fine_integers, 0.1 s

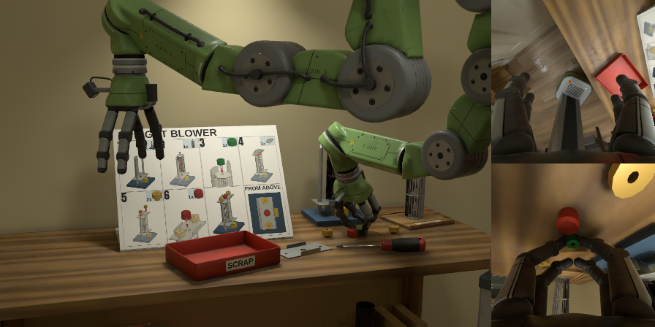R 446 -369 875, 1 -47 -88, 100 3 0, 16, tips 19 -16 146, 18 16 146, -18 8 144, -18 -8 144. L 516 280 1113, 0 0 -100, 45 -89 0, 126, tips 18 74 147, 18 -74 147, -18 -74 147, -18 74 147. Base. Camera -372 916 1298, 68 -71 -18, -72 -69 0
44610,-36862,87496,19214,19756,-4808,1638,1854,-1602,14601,1842,1636,14607,-1842,809,14378,-1842,-799,14373,51616,28005,111293,30557,7199,-36,12610,1842,7400,14657,1842,-7407,14654,-1842,-7407,14654,-1842,7408,14653,0,0,0

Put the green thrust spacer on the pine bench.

44576,-36889,87435,19176,19688,-4791,169,1854,-1302,14501,1842,1336,14507,-1842,855,14399,-1842,-758,14333,51616,28004,111293,30560,7200,-34,12610,1842,7401,14657,1842,-7407,14654,-1842,-7407,14654,-1842,7408,14653,7,-1,0
